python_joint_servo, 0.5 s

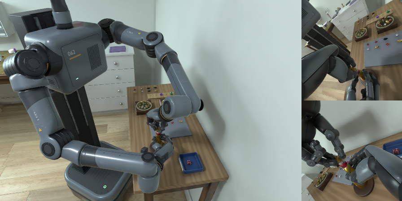R joints 23 19 -15 75 101 -81 -4, 500 -23 838, -67 70 -26, 72 69 0, 16, tips 17 29 124, 25 60 125, 6 62 124, -14 43 56. L joints 90 14 -101 46 -58 105 19, 496 -22 899, 0 0 -100, 90 -44 0, 9, tips 17 -33 124, 25 -60 124, 6 -58 125, -13 -41 66. Torso joints 643. Base. Camera 709 -512 1441, -37 72 -59, 89 45 0
right.servo_j([0.397, 0.330, -0.253, 1.315, 1.767, -1.419, -0.077])
right.gripper.move(0.016)
right.move_thumb(0.017, 0.029, 0.124)
right.move_index(0.025, 0.060, 0.125)
right.move_middle(0.006, 0.062, 0.124)
right.move_ring(-0.014, 0.043, 0.056)
left.servo_j([1.577, 0.243, -1.756, 0.805, -1.017, 1.832, 0.333])
left.gripper.move(0.009)
left.move_thumb(0.017, -0.033, 0.124)
left.move_index(0.025, -0.060, 0.124)
left.move_middle(0.006, -0.058, 0.125)
left.move_ring(-0.013, -0.041, 0.066)
torso.move(0.643)
base.move(0.000, 0.000, 0.000)

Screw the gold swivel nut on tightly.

right.servo_j([0.399, 0.327, -0.254, 1.309, 1.767, -1.419, -0.080])
right.gripper.move(0.001)
right.move_thumb(0.019, 0.061, 0.111)
right.move_index(0.024, 0.046, 0.118)
right.move_middle(0.006, 0.045, 0.116)
left.servo_j([1.724, 0.211, -1.860, 0.992, -1.244, 1.783, -0.213])
left.gripper.move(0.000)
left.move_thumb(0.018, -0.042, 0.120)
left.move_index(0.024, -0.054, 0.123)
left.move_middle(0.006, -0.053, 0.122)
left.move_ring(-0.013, -0.041, 0.064)
